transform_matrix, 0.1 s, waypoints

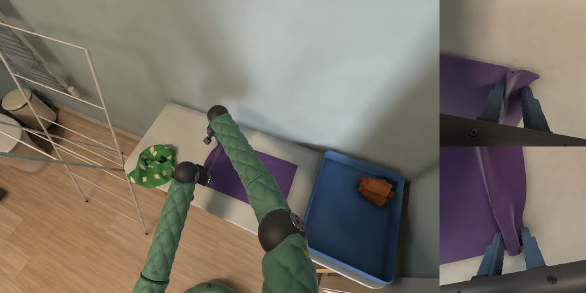R 831 250 15, 1 0 -100, -1 100 0, 25. L 638 249 17, 33 0 -94, 0 100 0, 26. Base. Camera 368 -44 953, 41 27 -87, 43 -90 -8
right matrix: -1.000 -0.007 0.008 0.831 -0.007 1.000 -0.002 0.250 -0.008 -0.002 -1.000 0.015; gripper: 0.025
left matrix: -0.944 -0.002 0.330 0.638 -0.003 1.000 -0.004 0.249 -0.330 -0.005 -0.944 0.017; gripper: 0.026
base: 0.000 0.000 0.000

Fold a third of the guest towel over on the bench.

right matrix: -1.000 -0.006 0.005 0.832 -0.006 1.000 -0.007 0.243 -0.004 -0.007 -1.000 0.011; gripper: 0.018
left matrix: -0.946 -0.007 0.324 0.639 -0.004 1.000 0.007 0.242 -0.324 0.005 -0.946 0.013; gripper: 0.018
base: 0.000 0.000 -0.001
